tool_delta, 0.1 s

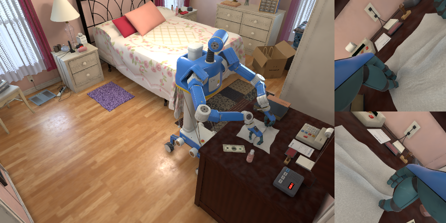R 630 1268 1114, 0 100 0, 74 0 -68, 47, tips 15 16 124, 21 78 125, 4 78 125. L 784 1275 1278, 0 100 0, -69 0 72, 0, tips 15 -36 126, 22 -50 126, 4 -50 126. Base. Camera 2121, -1 66 76, 100 2 0

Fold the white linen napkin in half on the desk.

R501504508500500500501t500499500i500499500m500500500 L499500504500500500500t501486496i499508497m500504498 B500500500
